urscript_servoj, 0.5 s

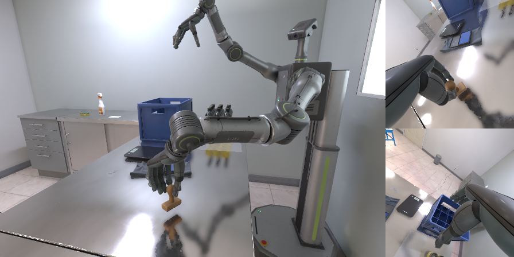R joints 117 -3 40 10 -114 35, 696 140 612, 0 0 -100, 100 0 0, 114, tips 18 -13 147, 25 124 148, 5 125 149, -15 125 145, -33 123 122. L joints 30 68 43 91 -85 -73, 581 769 88, 0 0 -100, -78 63 0, 22, tips 18 -36 147, 25 -77 150, 4 -75 148, -15 -70 145, -33 -73 130. Torso joints 786. Camera 386 1270 426, 23 -94 -25, -97 -24 -1
servoj([2.0397, -0.0499, 0.7000, 0.1724, -1.9955, 0.6043]) # right
rq_move(0) # right
set_thumb([0.018, -0.013, 0.147]) # right
set_index([0.025, 0.124, 0.148]) # right
set_middle([0.005, 0.125, 0.149]) # right
set_ring([-0.015, 0.125, 0.145]) # right
set_little([-0.033, 0.123, 0.122]) # right
servoj([0.5182, 1.1814, 0.7588, 1.5954, -1.4776, -1.2688]) # left
rq_move(206) # left
set_thumb([0.018, -0.036, 0.147]) # left
set_index([0.025, -0.077, 0.150]) # left
set_middle([0.004, -0.075, 0.148]) # left
set_ring([-0.015, -0.070, 0.145]) # left
set_little([-0.033, -0.073, 0.130]) # left
set_torso([0.786])

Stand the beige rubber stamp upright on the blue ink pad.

servoj([2.0401, -0.0500, 0.6977, 0.1721, -1.9933, 0.6039]) # right
servoj([0.3639, 1.1871, 1.3058, 1.4851, -1.2641, -0.5900]) # left
rq_move(239) # left
set_thumb([0.020, -0.050, 0.143]) # left
set_index([0.024, -0.065, 0.147]) # left
set_middle([0.005, -0.071, 0.147]) # left
set_ring([-0.015, -0.071, 0.145]) # left
